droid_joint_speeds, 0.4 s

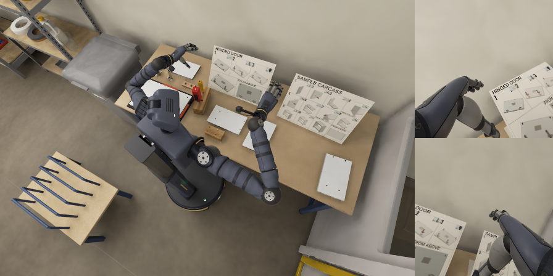R joints 120 87 -96 137 52 -48 71, 497 -259 338, 60 30 -74, 78 -3 62, 96, tips 15 -36 107, 21 130 107, 4 131 108, -13 131 104, -30 124 85. L joints 29 64 2 138 51 -65 52, 499 261 313, 60 -31 -74, -78 -3 -62, 96, tips 15 12 123, 21 -106 124, 4 -106 125, -13 -107 122, -28 -104 102. Torso joints 608. Base. Camera -111 -519 1282, 24 34 -91, 64 -76 -11

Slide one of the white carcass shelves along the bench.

[0.00, -0.08, 0.03, -0.05, 0.13, -0.11, 0.08, 0.00, 0.000, 0.000, 0.000, 0.000, 0.000, 0.000, 0.000, 0.000, 0.000, 0.000, 0.000, 0.000, 0.000, 0.000, 0.000, -0.01, 0.00, 0.01, 0.00, 0.00, 0.00, 0.00, 0.00, 0.000, 0.000, 0.000, 0.000, 0.000, 0.000, 0.000, 0.000, 0.000, 0.000, 0.000, 0.000, 0.000, 0.000, 0.000, 0.000, 0.000, 0.000, 0.000]
